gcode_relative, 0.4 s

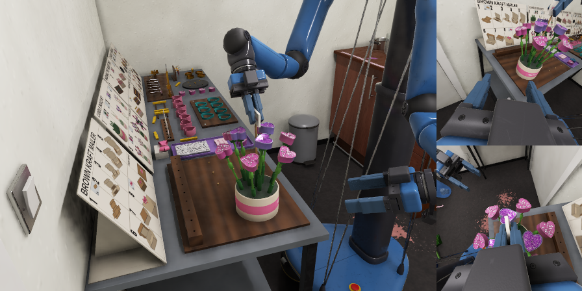R 538 128 307, 8 66 -75, 99 -13 -1, 10. L 438 391 205, 66 -66 -36, -71 -71 0, 73. Base. Camera 899 829 660, -30 -83 -48, -93 37 -6

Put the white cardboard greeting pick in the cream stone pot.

T1 G91 G1 X0.0 Y0.0 Z0.0 A0.0 B0.0 C0.0 S39.7
